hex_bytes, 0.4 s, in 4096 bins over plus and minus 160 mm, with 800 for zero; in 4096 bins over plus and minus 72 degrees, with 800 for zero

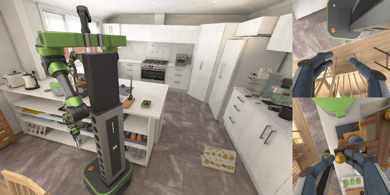R -915 446 1536, 0 100 0, 35 0 94, 24, tips 0 -25 145, 12 16 147, -12 16 147. L -563 835 799, 0 100 0, 78 0 -62, 40, tips 0 29 145, 12 -28 146, -12 -28 146. Base. Camera 1675, 2 44 90, 100 -4 0

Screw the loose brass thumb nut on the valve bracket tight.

7FE7FF83180280190BF798008917C78007897CF80078A7D8800800800800800800AF0800800800800800800800800800800800800
